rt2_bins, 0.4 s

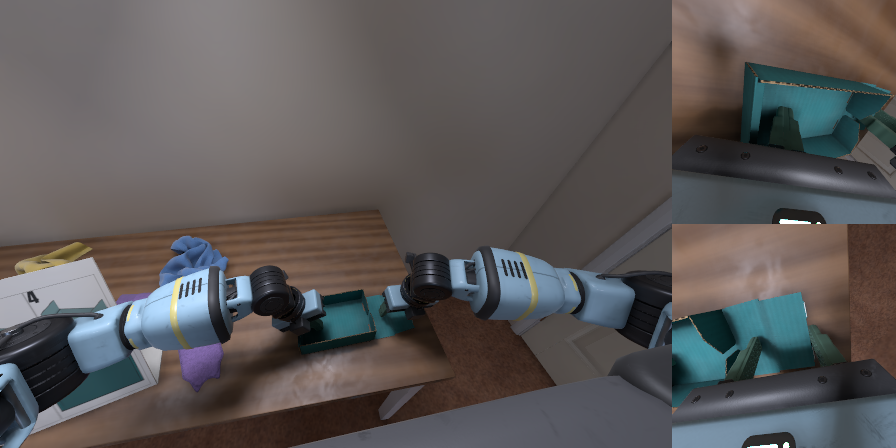R 422 -218 17, 18 9 -98, 0 -100 -9, 67. L 419 -10 15, 1 -40 -91, 2 -91 40, 0. Base. Camera 170 -14 587, 73 -12 -68, -17 -99 0

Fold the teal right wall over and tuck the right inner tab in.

0 129 127 145 158 140 134 104 128 128 128 128 128 128 255 128 128 128
